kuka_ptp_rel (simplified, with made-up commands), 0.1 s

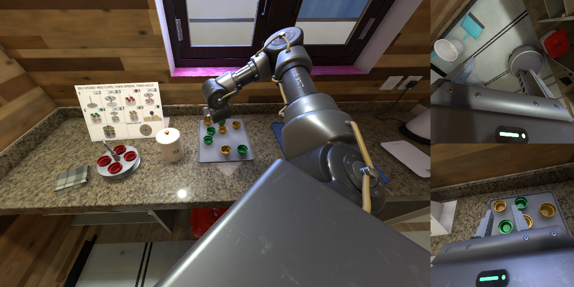R joints 112 49 -132 119 -75 -53 17, 573 -475 169, 68 -47 -57, -57 -82 0, 40. L joints -9 125 8 133 -63 23 144, 338 459 241, 0 0 -100, 0 -100 0, 110. Torso joints 730. Base. Head -43 47. Camera 108 -54 602, 50 -47 -73, -68 -73 0

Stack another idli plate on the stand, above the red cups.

R: PTP_REL {A1 -0.42, A2 2.19, A3 -0.89, A4 0.47, A5 -0.95, A6 -1.00, A7 1.30}
L: PTP_REL {A1 -0.02, A2 -0.04, A3 -0.04, A4 -0.06, A5 -0.01, A6 -0.02, A7 -0.08}
